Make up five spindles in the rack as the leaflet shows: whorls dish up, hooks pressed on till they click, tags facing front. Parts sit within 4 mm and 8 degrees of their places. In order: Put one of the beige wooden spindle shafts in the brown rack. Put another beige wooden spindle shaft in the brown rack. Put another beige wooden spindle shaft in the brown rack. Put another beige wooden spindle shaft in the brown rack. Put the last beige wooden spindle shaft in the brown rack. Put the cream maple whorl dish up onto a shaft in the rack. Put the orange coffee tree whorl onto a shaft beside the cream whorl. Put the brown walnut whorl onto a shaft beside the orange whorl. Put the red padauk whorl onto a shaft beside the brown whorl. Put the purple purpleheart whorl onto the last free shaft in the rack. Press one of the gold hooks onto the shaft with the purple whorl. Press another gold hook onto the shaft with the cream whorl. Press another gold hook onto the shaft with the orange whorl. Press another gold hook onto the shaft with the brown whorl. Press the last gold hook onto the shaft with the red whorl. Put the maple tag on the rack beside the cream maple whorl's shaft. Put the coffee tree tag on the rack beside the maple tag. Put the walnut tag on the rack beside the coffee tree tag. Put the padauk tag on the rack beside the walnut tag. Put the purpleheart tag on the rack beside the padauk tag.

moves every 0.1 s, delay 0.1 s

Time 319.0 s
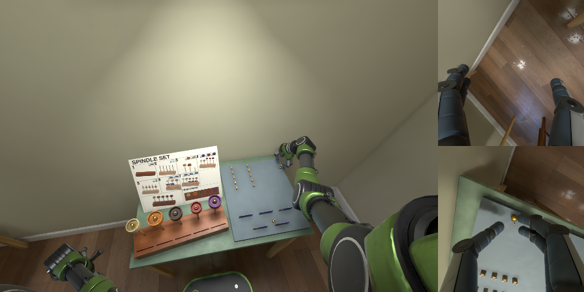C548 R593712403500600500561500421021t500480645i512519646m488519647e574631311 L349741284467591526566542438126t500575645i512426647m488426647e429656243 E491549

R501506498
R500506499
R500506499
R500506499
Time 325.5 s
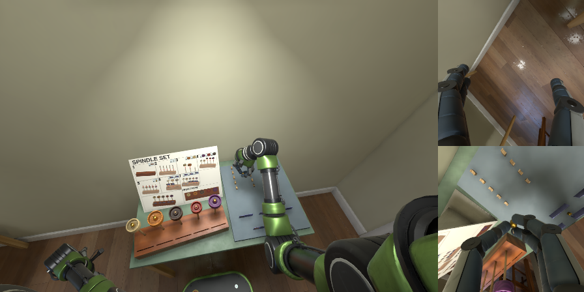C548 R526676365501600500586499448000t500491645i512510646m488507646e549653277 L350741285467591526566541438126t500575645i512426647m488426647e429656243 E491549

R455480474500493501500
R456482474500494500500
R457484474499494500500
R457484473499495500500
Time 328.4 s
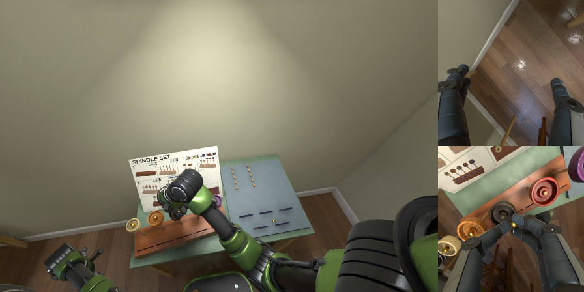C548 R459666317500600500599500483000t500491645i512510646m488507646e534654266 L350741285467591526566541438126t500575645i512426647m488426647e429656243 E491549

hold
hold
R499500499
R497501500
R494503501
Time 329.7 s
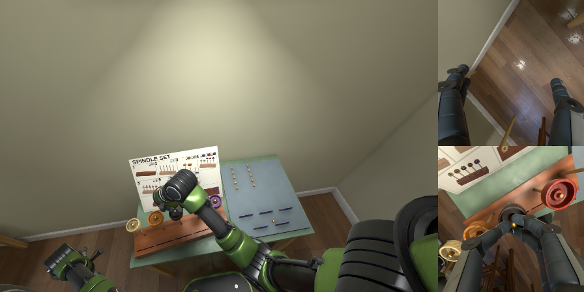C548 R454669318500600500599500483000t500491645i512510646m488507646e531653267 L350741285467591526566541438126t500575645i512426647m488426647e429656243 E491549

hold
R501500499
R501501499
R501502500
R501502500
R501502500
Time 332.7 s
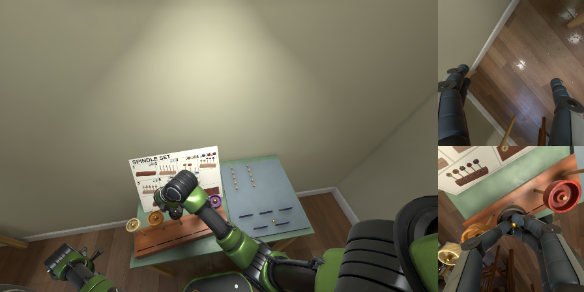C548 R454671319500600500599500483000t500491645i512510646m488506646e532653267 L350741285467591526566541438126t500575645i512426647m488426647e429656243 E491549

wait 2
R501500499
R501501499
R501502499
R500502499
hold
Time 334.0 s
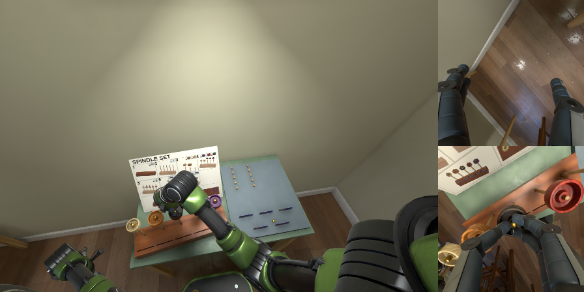C548 R453672319500600500599500483001t500491645i512510647m488507646e532653267 L350741285467591526566541438126t500575645i512426647m488426647e429656243 E491549

Rt500496500i500502500m500506501
Ri500502500m500505501
hold
Rm500501500
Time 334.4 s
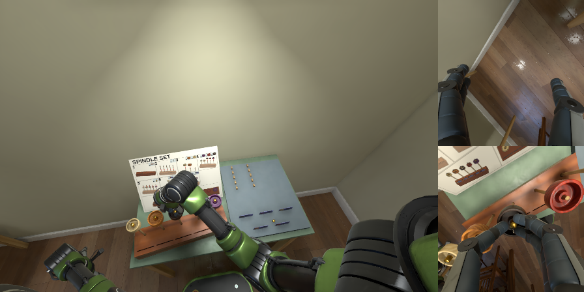C548 R453672319500600500599500483009t500487645i512512647m488513647e532653267 L350741285467591526566541438126t500575645i512426647m488426647e429656243 E491549

hold
R502497499m500499500
R502495499
R502492499
R501491499
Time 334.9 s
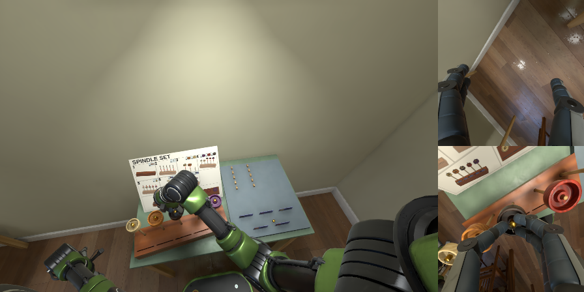C548 R454671319500600500599500483009t500487645i512513647m488513647e532653267 L350741285467591526566541438126t500575645i512426647m488426647e429656243 E491549

R501493499
hold
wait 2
R501497499t500497500i500502500m500503500
R501494499
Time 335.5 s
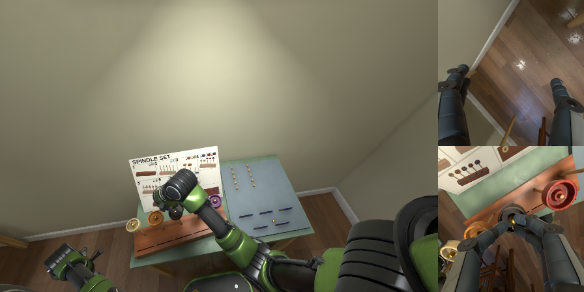C548 R454669319500600500599500483009t500487645i512513647m488512647e531653268 L350741285467591526566541438126t500575645i512426647m488426647e429656243 E491549

R501491498
R501488498m500501500
R502485499
R502483499
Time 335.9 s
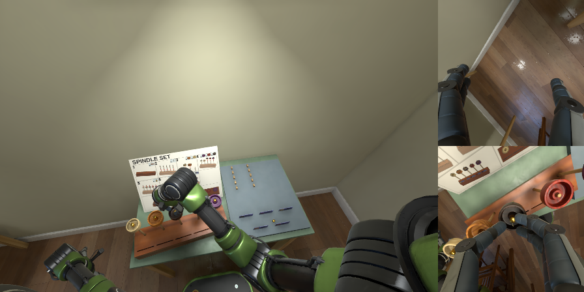C548 R454666319500600500599500483014t500484645i512515647m488515647e530653268 L350741285467591526566541438126t500575645i512426647m488426647e429656243 E491549

R502482500
R501483499
R501487499
hold
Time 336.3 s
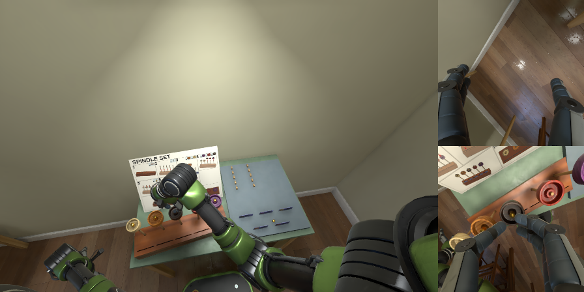C548 R454661319500600501599500483014t500484645i512515647m488515647e528652270 L350741285467591526566541438126t500575645i512426647m488426647e429656243 E491549

hold
hold
R505501503502498499500
R510502508504496497500
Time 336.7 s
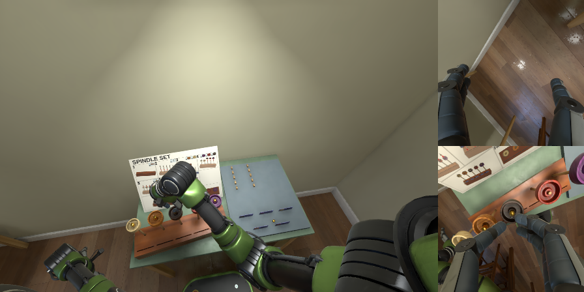C548 R454659319500600500599500483014t500484645i512515647m488515647e528652270 L350741285467591526566541438126t500575645i512426647m488426647e429656243 E491549

R518505517508494495500
R525506523511491492500
R531507528514489490500
R534507530515488489500
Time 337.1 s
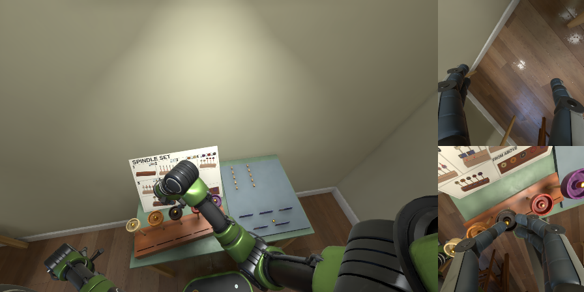C548 R459661323505600508599496489014t500484645i512515647m488515647e529652270 L350741285467591526566541438126t500575645i512426647m488426647e429656243 E491549

R535506531515487488500
R536504532515487488500
R535503531514486487500
R534503530513486487500
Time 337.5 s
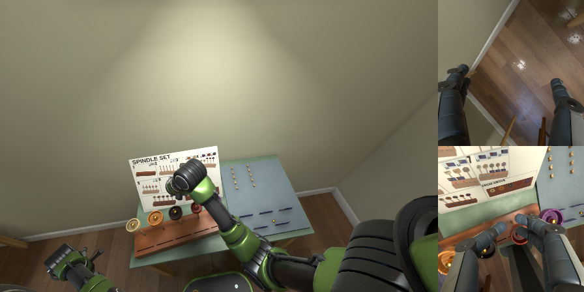C548 R470663335516595526599483503014t500484645i512515647m488515647e532653270 L350741285467591526566541438126t500575645i512426647m488426647e429656243 E491549

R534502528512485486500
R534501527512485486500
R534499525511485486500
R533499523510485486500
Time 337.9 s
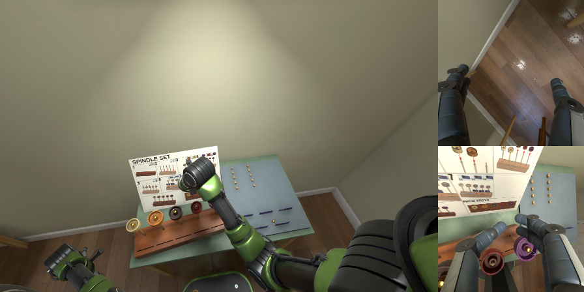C548 R482664345524587543593466516014t500484645i512515647m488515647e535654269 L350741285467591526566541438126t500575645i512426647m488426647e429656243 E491549

R531497522509485485500
R530497521509484485500
R528497520508484485500
R528497519507484485500
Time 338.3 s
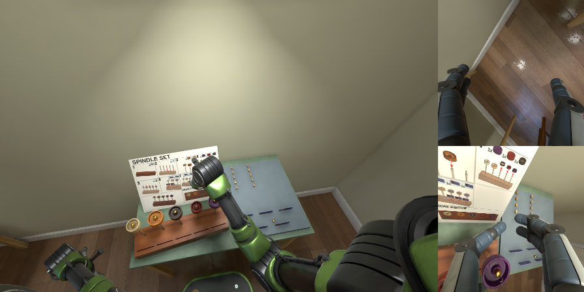C548 R493663353529577557581449527014t500484645i512515647m488515647e538654268 L350741285467591526566541438126t500575645i512426647m488426647e429656243 E491549

R527498517506483485500
R527498515505483485500
R526499514504483485500
R525500513504483484500
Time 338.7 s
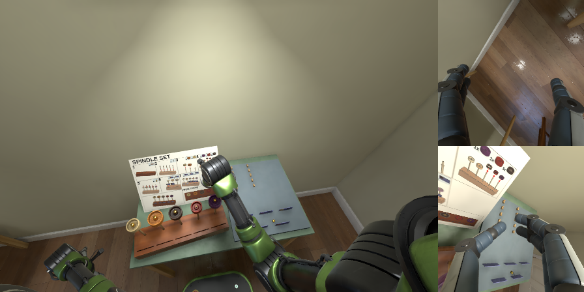C548 R502662360529567569564434538014t500484645i512515647m488515647e541655266 L350741285467591526566541438126t500575645i512426647m488426647e429656243 E491549

R524501511503483484500
R524501510502483485500
R523502508501483485500
R523503507500483485500
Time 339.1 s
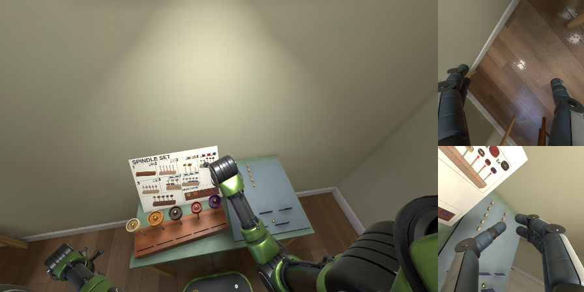C548 R510662364525559576542422546014t500484645i512515647m488515647e543656265 L350741285467591526566541438126t500575645i512426647m488426647e429656243 E491549

R522505506500482485500
R522505505499482485500
R521506503498482485500
R521507501497483485500
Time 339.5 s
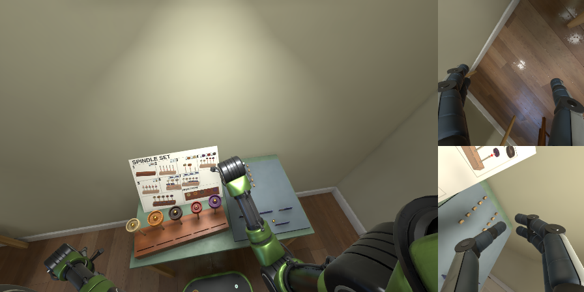C548 R517664367519556581517417553014t500484645i512515647m488515647e546656262 L350741285467591526566541438126t500575645i512426647m488426647e429656243 E491549

R520508500496483486500
R520510498496483486500
R519511497495482486500
R519513495494482486500
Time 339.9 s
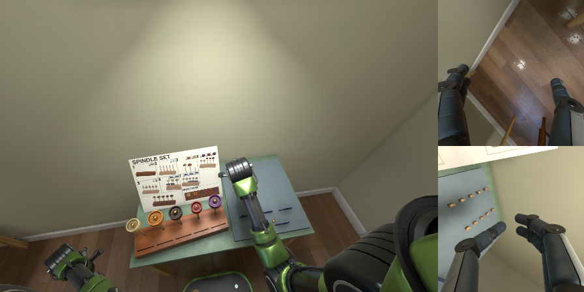C548 R524667367511557582491419558014t500484645i512515647m488515647e547656260 L350741285467591526566541438126t500575645i512426647m488426647e429656243 E491549

R519513493493482487500
R519515491493483487500
R519516489492483487500
R519517488492483487500
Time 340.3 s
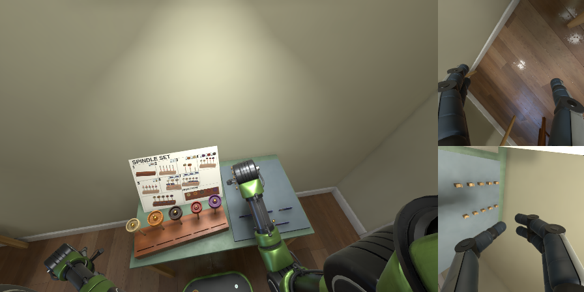C548 R530671365503562578466427559014t500484645i512515647m488515647e549657257 L350741285467591526566541438126t500575645i512426647m488426647e429656243 E491549

R519517487491483488500
R520517487490483488500
R520517486489483489500
R520518485489483489500
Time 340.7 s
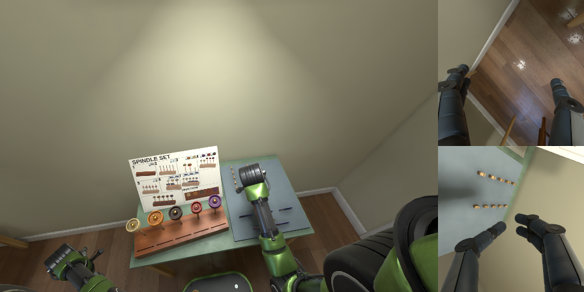C548 R536678361497570572444440557014t500484645i512515647m488515647e551657253 L350741285467591526566541438126t500575645i512426647m488426647e429656243 E491549

R521519482489483489500
R522519481488484489500
R522519479488484490500
R522520478487484490500
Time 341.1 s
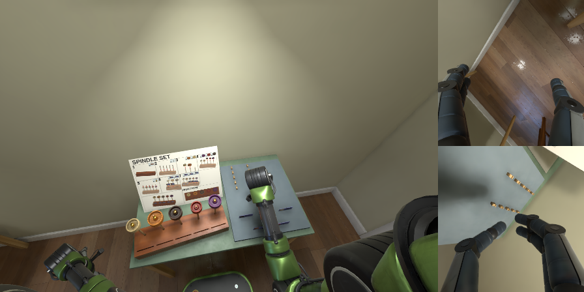C548 R543684355493580560426455551014t500484645i512515647m488515647e551657250 L350741285467591526566541438126t500575645i512426647m488426647e429656243 E491549

R522521476487484491500
R522521474486484491500
R522520473486484491500
R522520472485484491500
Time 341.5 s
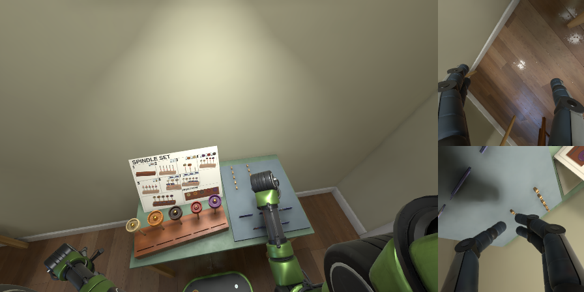C548 R550692347492589545413471541014t500484645i512515647m488515647e552657246 L350741285467591526566541438126t500575645i512426647m488426647e429656243 E491549

R522519472485484492500
R522518471484485492500
R522518470484485493500
R522518470484485493500
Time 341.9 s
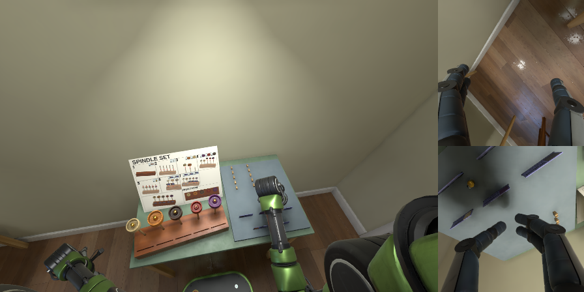C548 R557698337494596527405486527014t500484645i512515647m488515647e552656242 L350741285467591526566541438126t500575645i512426647m488426647e429656243 E491549

R522518471484486494500
R521516473485487494500
R517512479488490496500
R512508485492493497500
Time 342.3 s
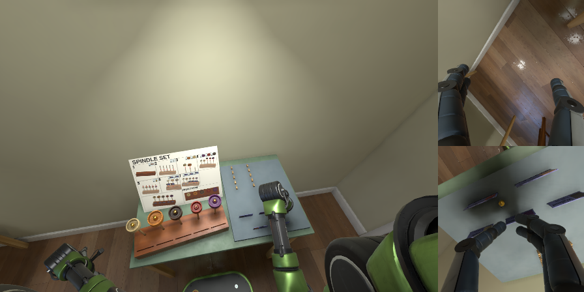C548 R565705327498600507401497512014t500484645i512515647m488515647e551656239 L350741285467591526566541438126t500575645i512426647m488426647e429656243 E491549

hold
hold
R501500498
hold
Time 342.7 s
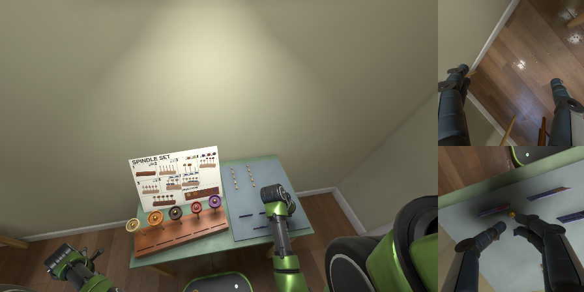C548 R568707323500600500400500506014t500484645i512515647m488515647e551656238 L349741285467591526566541438126t500575645i512426647m488426647e429656243 E491549

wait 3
R500502499
R500505499
R500507499
R500507499
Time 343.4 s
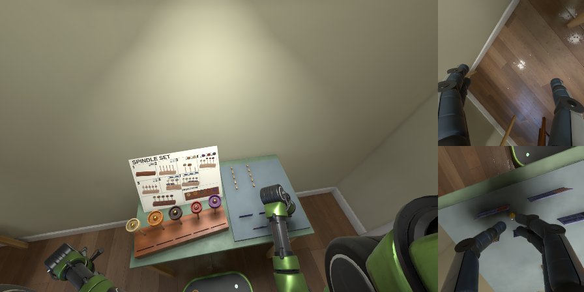C548 R568708323500600500400500506014t500484645i512515647m488515647e551656238 L349741285467591526566541438126t500575645i512426647m488426647e429656243 E491549

R500507499
R500507499
R501507499
R501507499
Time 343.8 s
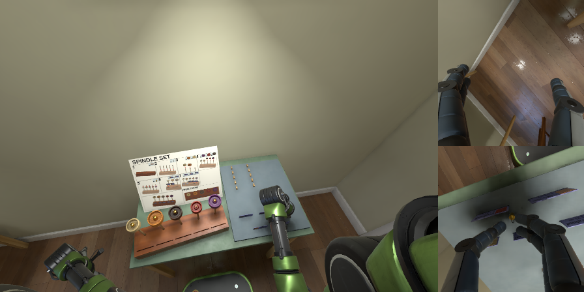C548 R567710323500600500400500506014t500484645i512515647m488515647e551656238 L350741285467591526566541438126t500575645i512426647m488426647e429656243 E491549

R501507499
R501507499
R501507499
R500507499
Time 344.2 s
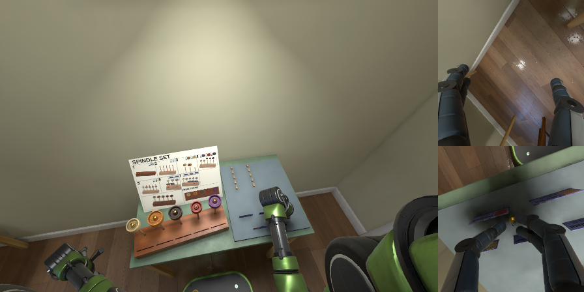C548 R568713323500600500400500506014t500484645i512515647m488515647e551656238 L350741285467591526566541438126t500575645i512426647m488426647e429656243 E491549

R500506499
R500506499
R501505499
R501505499
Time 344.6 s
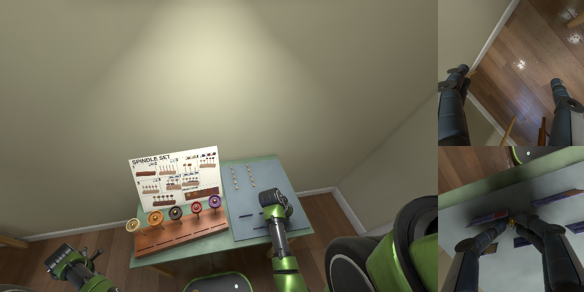C548 R567715323500600500400500506014t500484645i512515647m488515647e551656238 L349741285467591526566541438126t500575645i512426647m488426647e429656243 E491549

R501504499
R500504499
R500503499
R500502499
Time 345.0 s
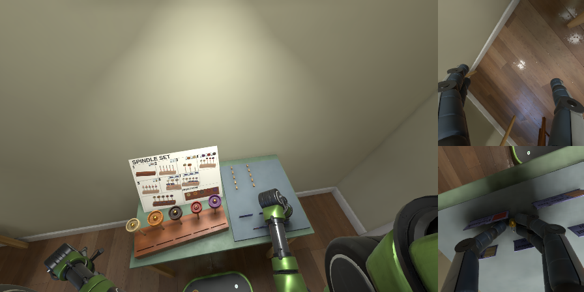C548 R568717323500600500400500506014t500484645i512515647m488515647e551656238 L349741285467591526566541438126t500575645i512426647m488426647e429656243 E491549

R501502499
hold
R501501499
R500501499
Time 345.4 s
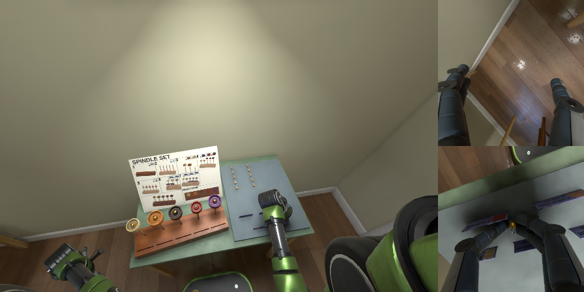C548 R567718323500600500400500506014t500484645i512514647m488515647e551656238 L349741285467591526566541438126t500575645i512426647m488426647e429656243 E491549

hold
R501500499
Ri500501500
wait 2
Rt500501501
hold
Rt500502500i500498500m500498500
Rt500506500i500495500m500495500
R501500499
Rt500505500i500495500m500495500
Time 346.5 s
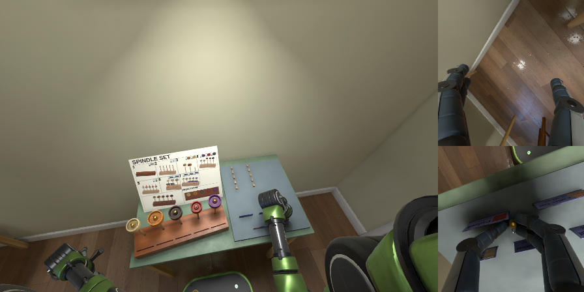C548 R568718323500600500400500506010t500486646i512514647m488513647e551656238 L349741285467591526566541438126t500575645i512426647m488426647e429656243 E491549

Rt500506500i500495500m500495500
Rt500503500i500495500m500495500
Rt500500499i500494500m500495500
Rt500504498i500497499m500498499
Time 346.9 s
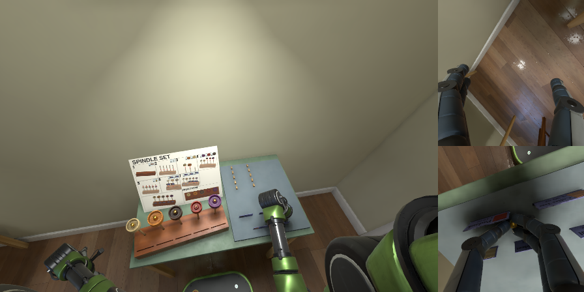C548 R568717323500600500400500506001t500490646i512509647m488508647e551656238 L350741285467591526566541438126t500575645i512426647m488426647e429656243 E491549

Rt500505498i500497498m500498498
hold
hold
hold
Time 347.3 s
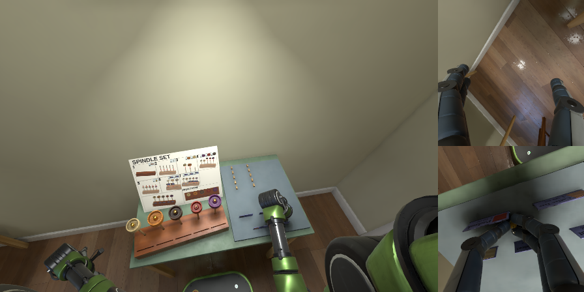C548 R568717323500600500400500506000t500491646i512509647m488508647e551656238 L350741285467591526566541438126t500575645i512426647m488426647e429656243 E491549

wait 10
R500501499
hold
hold
R500500499
hold
R500498499
R501497499
hold
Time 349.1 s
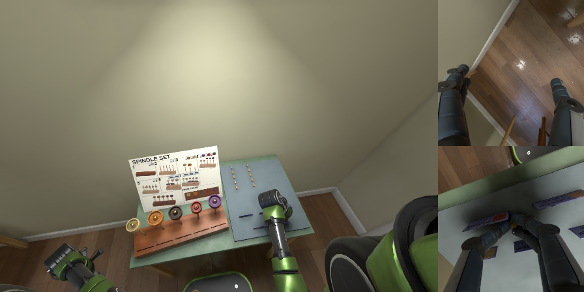C548 R568717323500600500400500506000t500491646i512509647m488508646e551656238 L349741285467591526566541438126t500575645i512426647m488426647e429656243 E491549

hold
hold
R500495499
R500490500
R500481500
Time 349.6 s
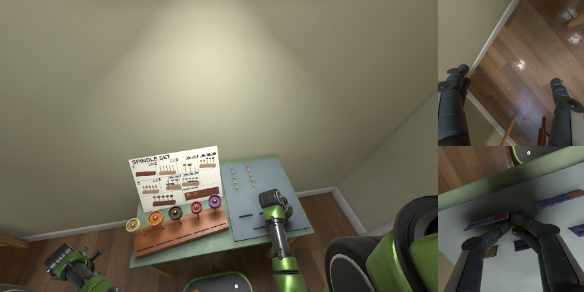C548 R568717323500600500400500506000t500491646i512509647m488508646e551656238 L349741285467591526566541438126t500575645i512426647m488426647e429656243 E491549

R499475500500499500500
R493469500500496500500
R486467499500492500500
R477470497500488500500
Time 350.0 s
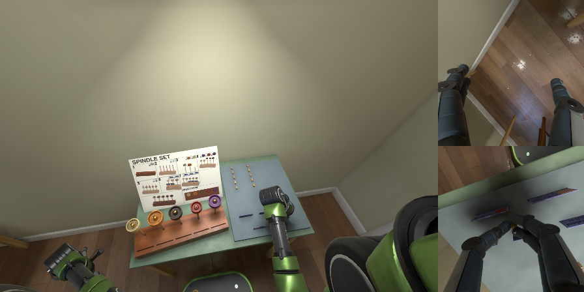C548 R567709323500600500400500505000t500491646i512509647m488508646e551656238 L349741285467591526566541438126t500575645i512426647m488426647e429656243 E491549

R471475495500484500500
R467479493499482500500
R465480493500481500500
R465480493500481501500
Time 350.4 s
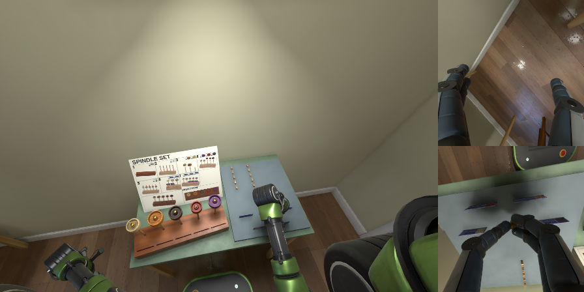C548 R558700322501600500401501488000t500491646i512509647m488508646e554655236 L349741285467591526566541438126t500575645i512426647m488426647e429656243 E491549

R465479493500480501500
R466479493500481501500
R466479493500481500500
R466479493500481501500
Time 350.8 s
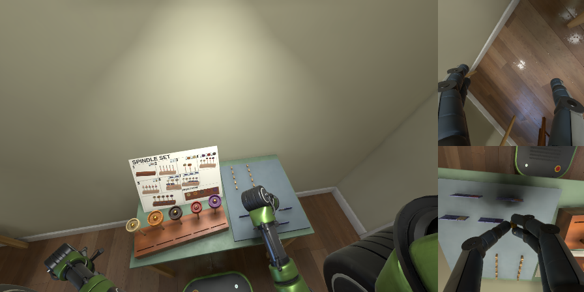C548 R546693320501600500406501465000t500491646i512509647m488508646e557655235 L350741285467591526566541438126t500575645i512426647m488426647e429656243 E491549

R466479493499481501500
R466480493499480501500
R466481493500481500500
R467482493500481501500
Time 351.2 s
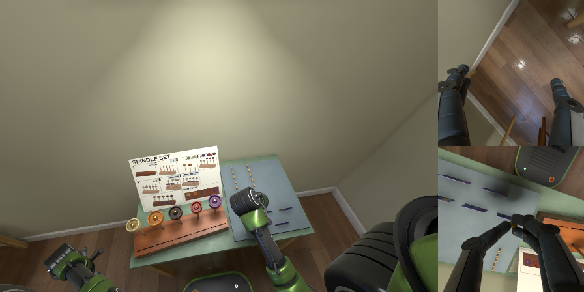C548 R534686319501600500416501445000t500491646i512509647m488508646e559655237 L350741285467591526566541438126t500575645i512426647m488426647e429656243 E491549

R468482493500481501500
R469483492500481501500
R470484491500481501500
R471485492500481501500
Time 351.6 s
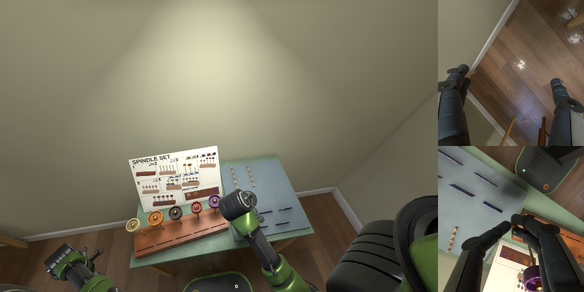C548 R522680317501600500431501428000t500491646i512509647m488508646e560656241 L350741285467591526566541438126t500575645i512426647m488426647e429656243 E491549

R471484492500480501500
R471483492500480500500
R471482491500481500500
R471483491500481500500
